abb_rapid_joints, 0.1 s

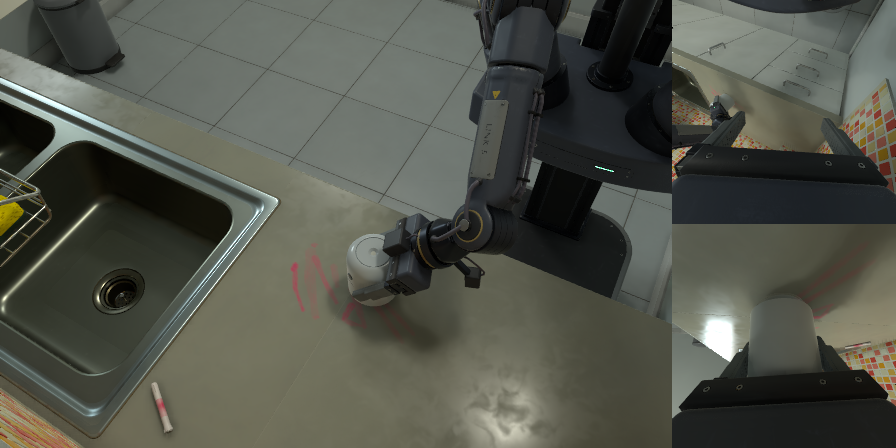R joints -29 62 -25 73 -52 63 117, 615 -211 57, 23 -69 -68, 95 31 1, 82. L joints 2 -44 4 136 3 60 4, 243 201 239, 47 -31 -83, -5 92 -38, 110. Torso joints 500. Camera 1028 32 855, -48 -34 -81, -50 86 -7
T_ROB_R: MoveAbsJ [-29.1,62.4,-24.6,72.8,-51.9,63.0,117.1], vmax, fine, tool0;
T_ROB_R: g_MoveTo 82.5;
T_ROB_L: MoveAbsJ [1.9,-43.8,3.8,135.8,2.9,60.0,4.2], vmax, fine, tool0;
T_ROB_L: g_MoveTo 110.0;
Set_torso [500.0];

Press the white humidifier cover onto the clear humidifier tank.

T_ROB_R: MoveAbsJ [-29.7,61.2,-24.7,72.9,-51.7,63.7,116.4], vmax, fine, tool0;
T_ROB_R: g_MoveTo 73.6;
T_ROB_L: MoveAbsJ [1.9,-43.7,3.9,135.7,2.9,60.1,4.2], vmax, fine, tool0;
